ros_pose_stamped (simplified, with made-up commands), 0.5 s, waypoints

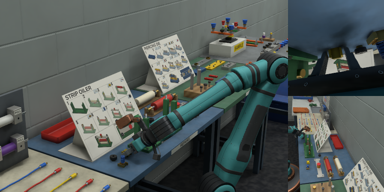R 423 134 839, 72 -19 -67, 25 97 0, 43. Base. Camera -169 1783 1724, 28 -90 -34, -95 -30 0
pose: {position: {x: 0.4234, y: 0.1341, z: 0.8388}, orientation: {x: 0.117, y: 0.906, z: -0.051, w: 0.404}}
gripper: {position: 0.0430}
base: {forward: 0.0000, left: 0.0000, turn_left: 0.000}

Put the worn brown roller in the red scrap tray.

pose: {position: {x: 0.4187, y: 0.1326, z: 0.8688}, orientation: {x: 0.117, y: 0.906, z: -0.052, w: 0.404}}
gripper: {position: 0.0580}
base: {forward: 0.0001, left: 0.0001, turn_left: 0.000}
